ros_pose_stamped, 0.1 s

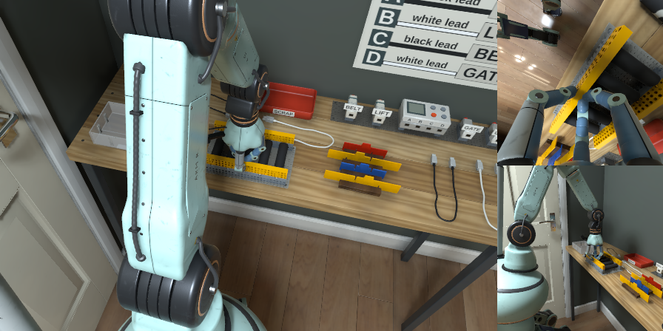R 308 -149 851, -1 -1 -100, 95 -32 -1, 6, tips 0 -14 145, 5 8 143, -5 8 142. Base. Camera -276 -68 1612, 60 -10 -80, -12 -99 3
pose: {position: {x: 0.3079, y: -0.1493, z: 0.8513}, orientation: {x: -0.812, y: -0.583, z: 0.008, w: 0.001}}
gripper: {position: 0.0059}
thumb: {thumb_x: 0.0000, thumb_y: -0.0139, thumb_z: 0.1446}
index: {index_x: 0.0046, index_y: 0.0083, index_z: 0.1427}
middle: {middle_x: -0.0050, middle_y: 0.0082, middle_z: 0.1422}
base: {forward: 0.0000, left: 0.0000, turn_left: 0.000}

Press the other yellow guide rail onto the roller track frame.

pose: {position: {x: 0.3077, y: -0.1491, z: 0.8552}, orientation: {x: -0.812, y: -0.583, z: 0.007, w: 0.000}}
gripper: {position: 0.0024}
thumb: {thumb_x: 0.0000, thumb_y: -0.0150, thumb_z: 0.1441}
index: {index_x: 0.0051, index_y: 0.0088, index_z: 0.1427}
middle: {middle_x: -0.0055, middle_y: 0.0087, middle_z: 0.1422}
base: {forward: -0.0002, left: 0.0000, turn_left: 0.000}
